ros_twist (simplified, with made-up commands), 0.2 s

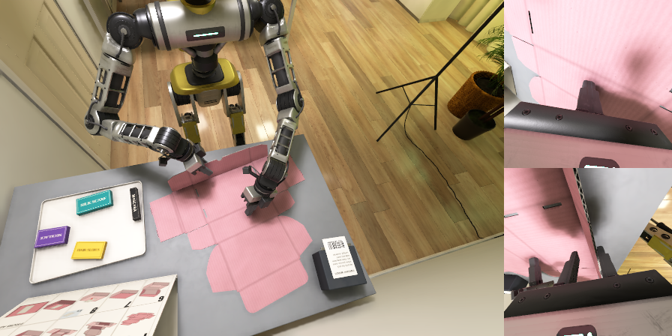R 384 -93 67, 7 43 -90, -98 -12 -14, 34. L 570 11 16, 23 -41 -88, -11 89 -45, 0. Base. Camera 799 -104 801, -44 20 -87, 31 95 6

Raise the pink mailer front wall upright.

right_twist: {linear: {x: 0.117, y: 0.015, z: 0.019}, angular: {x: -0.05, y: 0.18, z: 0.05}}
right_gripper: {position: 0.030}
left_twist: {linear: {x: 0.000, y: 0.000, z: 0.000}, angular: {x: 0.00, y: 0.00, z: 0.00}}
left_gripper: {position: 0.000}
cmd_vel: {linear: {x: 0.000, y: 0.000}, angular: {z: 0.00}}
